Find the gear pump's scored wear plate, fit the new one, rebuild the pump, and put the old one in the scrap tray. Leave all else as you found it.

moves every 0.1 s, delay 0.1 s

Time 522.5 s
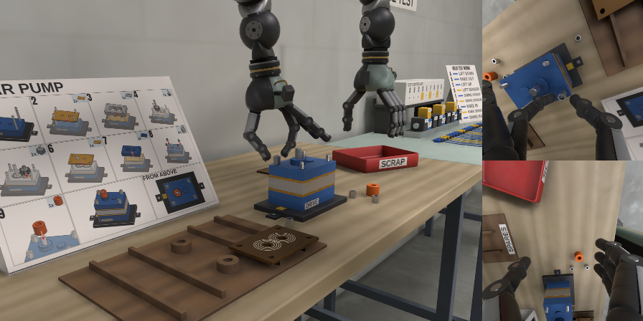C513 R579534508500600499575500433103t500439645i523559647m500559647r477559647e636427539 L518540465514599500413512453021t500520645i523397629m500481646r477397629e489443400

L501503498493444499500e501504501
L501502498492445500500
L501500499492445500500e501501502
L501500499493445499500e500500501
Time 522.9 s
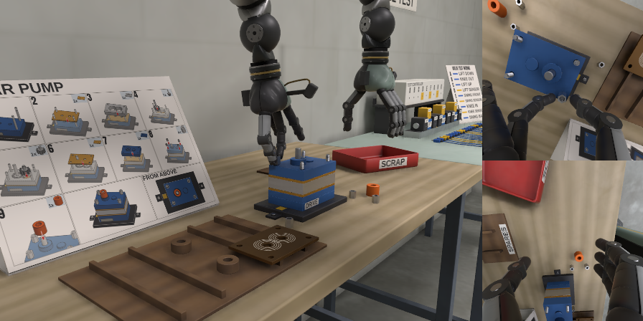C513 R579535508500600499575500433103t500439645i523559647m500559647r477559647e636427539 L519541465515599500478504402021t500520645i523397629m500481646r477397629e489445399

L501499500493445500500e501500502
L502499499493447500500e501500502
L502499499495462499500
L500498499497479499500
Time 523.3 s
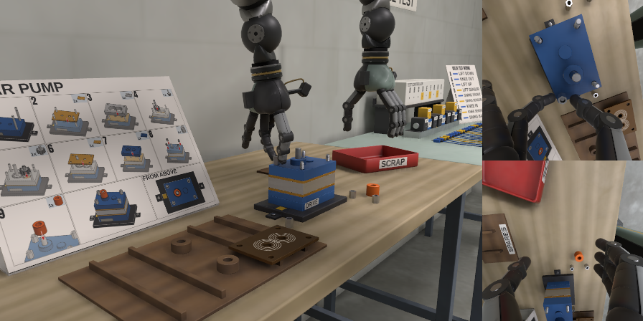C513 R579535508500600499575500433103t500439645i523559647m500559647r477559647e636427539 L520541465515599502549494413021t500520645i523397629m500481646r477397629e489445399

L500498498499491500500
hold
L501500499500500500500
hold
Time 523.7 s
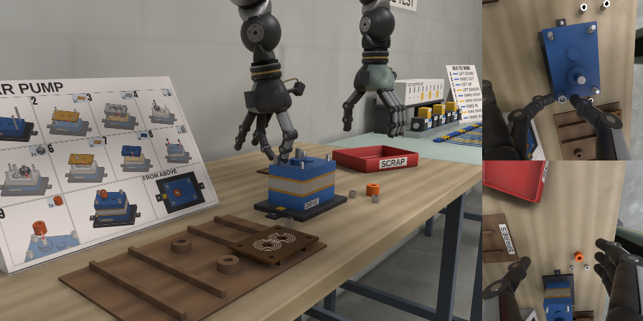C513 R579535508500600499575500433103t500439645i523559647m500559647r477559647e636427539 L520541465515599502556493417021t500520645i523397629m500481646r477397629e489446399

hold
L500499498t500493500i500499499m500504501r500499499
Lm500510497
hold
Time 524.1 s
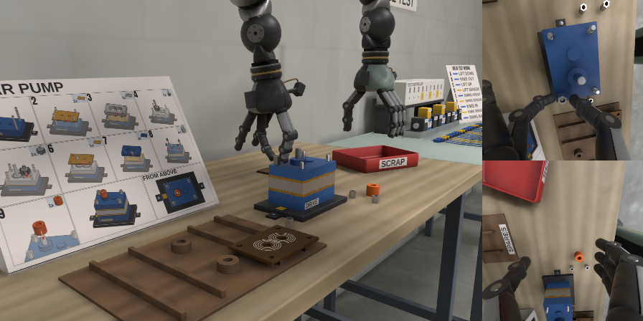C513 R579535508500600499575500433103t500439645i523559647m500559647r477559647e636427539 L520541465515599501556493417014t500516645i523397629m500485646r477397628e489446399

Lm500510496
Lt500497500m500509496
Lt500495500m500509496
Lt500493499
Lt500492498
Lt500491497
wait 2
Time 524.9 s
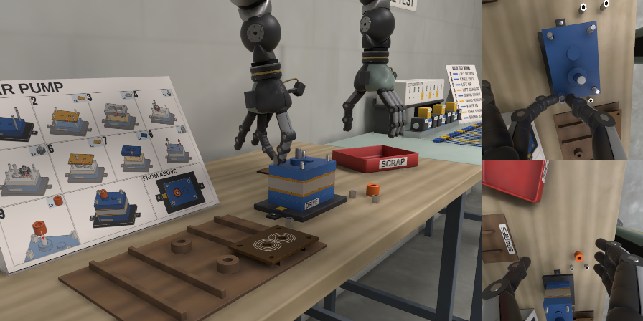C513 R579534508500600499575500433103t500439645i523559647m500559647r477559647e636427539 L520541465515599501556493417009t500513646i523396628m500487645r477396628e489446399

L500500499501509500500
L500500499503520500500
L500500499505535501500
L500500499507548501500e500486507
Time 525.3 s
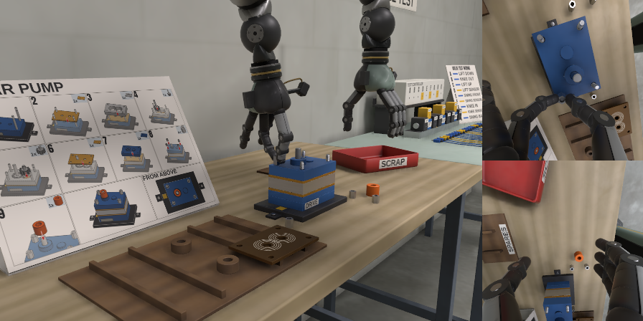C513 R579534508500600499575500433103t500439645i523559647m500559647r477559647e636427539 L520541464515599501528497404008t500513646i523396628m500487645r477396628e489444400

L500500499507552500500
L500500500507554500500
L500500500508555500500
L500500500508555500500e501486507
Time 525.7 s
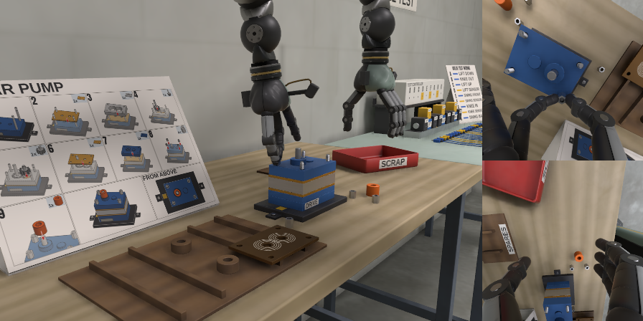C513 R579535508500600499575500433103t500439645i523559647m500559647r477559647e636427539 L519541465515599500449507414008t500513645i523396628m500487645r477396628e489438402

L500500500508555500500t500501499
L500500500508553500500
L500500500508554500500t500501498e503484509
L500499499508554501500t500499498
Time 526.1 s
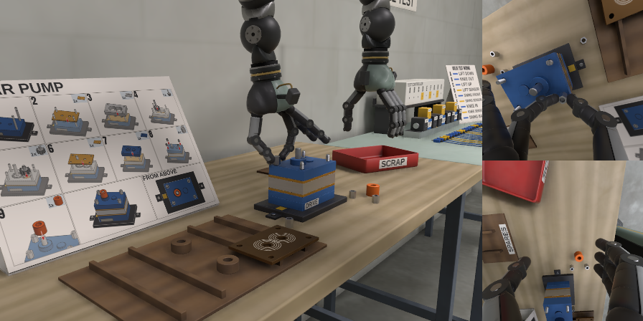C513 R579534508500600499575500433103t500439645i523559647m500559647r477559647e636427539 L519542466514599499403514481010t500515645i523396628m500488645r477396628e490432405

L500499499508555501500t500497498
L499499499508555500500t500494498
L499498500508553500500e504484509
L499498500508554501500
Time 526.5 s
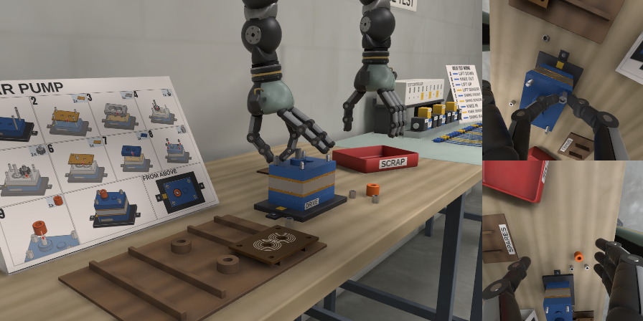C513 R579534508500600499575500433103t500439645i523559647m500559647r477559647e636427539 L520542466513599500420511559009t500515644i523396628m500488645r477396628e491425408

L500498500508555501500e505488508
L501499500508555500500e502494504
L501499500507554500500e500500502
L501499500508555500500e499502500
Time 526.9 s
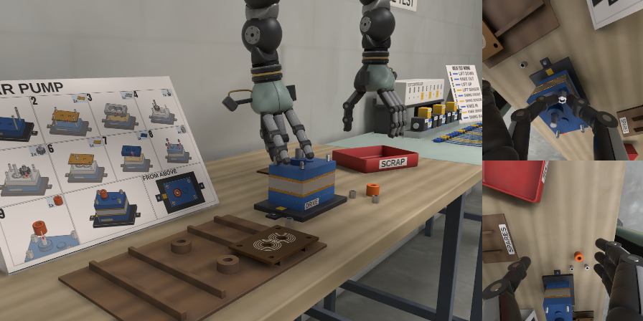C513 R579534508500600499575500433103t500439645i523559647m500559647r477559647e636427539 L520541466513599500491501600009t500514644i523396628m500487645r477396628e492421410

L501499500508554500500e500499501
L501498500508553501500e499500500
L501498499508554501500e500500500
L502499499508555500500e501500501
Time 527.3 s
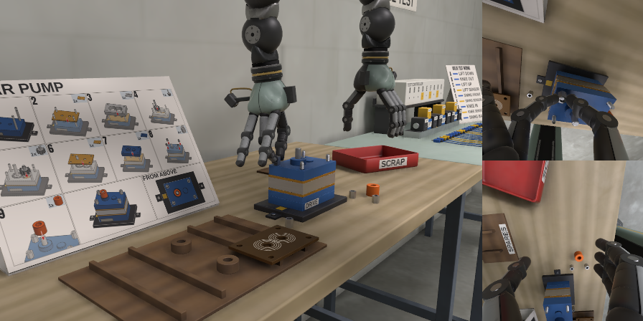C513 R579535508500600499575500433103t500439645i523559647m500559647r477559647e636427539 L521541466512599501567491573009t500514644i523396628m500487644r477396628e492421410

L502499499507555500500t500498501e499503500
L502499499507553500500t500497502
L502499498506538500500t500496502
L502499498504523500500t500494500
